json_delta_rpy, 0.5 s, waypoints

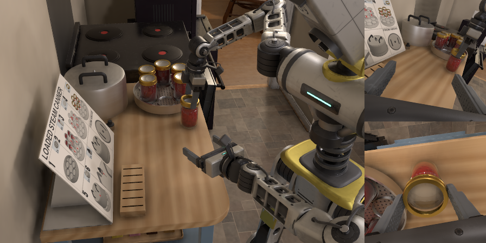R 137 -508 109, 12 -4 -99, 34 94 0, 70. L 310 -203 178, 0 -98 -18, -100 0 0, 94. Base. Camera 840 490 891, -45 -67 -59, -83 55 1

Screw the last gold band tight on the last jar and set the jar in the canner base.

{"right": {"position": {"x": 5.4, "y": -1.3, "z": -3.0}, "rotation": {"roll": 1.3, "pitch": 3.8, "yaw": 0.1}, "grip": 0.52}, "left": {"position": {"x": 0.2, "y": -0.1, "z": -0.2}}}
